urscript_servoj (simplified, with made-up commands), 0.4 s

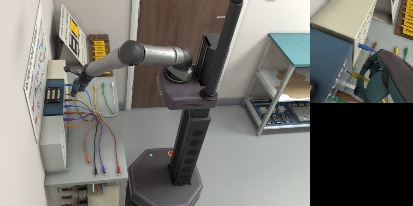R joints -32 65 -47 100 63 17 53, 598 -85 126, 39 25 -89, 1 -96 -26, 1, tips 18 34 107, 19 55 109, 6 45 63, -10 43 56, -22 41 51. Torso joints 858. Base. Camera 494 1208 1295, -20 -70 -68, -98 17 11
servoj([-0.5506, 1.1277, -0.8213, 1.7506, 1.0992, 0.2960, 0.9219])
rq_move(252)
set_thumb([0.018, 0.034, 0.107])
set_index([0.019, 0.055, 0.109])
set_middle([0.006, 0.045, 0.063])
set_ring([-0.010, 0.043, 0.056])
set_little([-0.022, 0.041, 0.051])
set_torso([0.858])
set_base([0.000, 0.000, 0.0000])

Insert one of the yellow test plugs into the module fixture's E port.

servoj([-0.5508, 1.1317, -0.8257, 1.7433, 1.0966, 0.3017, 0.9276])
rq_move(255)
set_thumb([0.018, 0.039, 0.104])
set_index([0.020, 0.049, 0.105])
set_middle([0.006, 0.045, 0.064])
set_little([-0.021, 0.041, 0.051])
